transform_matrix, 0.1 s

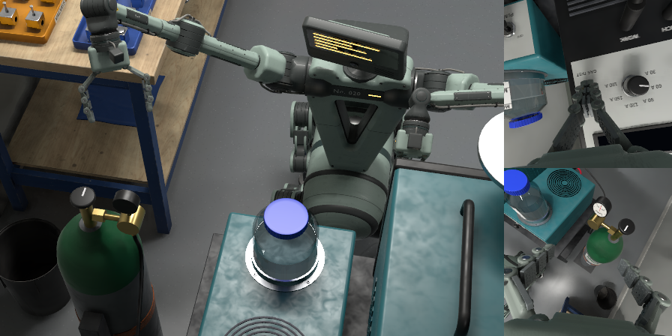R 548 -501 1118, 55 25 -80, 41 -91 0, 116. L 501 153 898, 88 0 -47, 0 100 0, 0. Camera 1672 39 2500, -59 -13 -79, -19 98 -2
right matrix: 0.728 0.415 0.545 0.548 0.334 -0.910 0.246 -0.501 0.598 0.003 -0.801 1.118; gripper: 0.116
left matrix: -0.468 0.002 0.884 0.501 0.003 1.000 0.000 0.153 -0.884 0.002 -0.468 0.898; gripper: 0.000

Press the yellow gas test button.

left matrix: -0.469 0.001 0.883 0.487 0.003 1.000 0.000 0.153 -0.883 0.003 -0.469 0.899
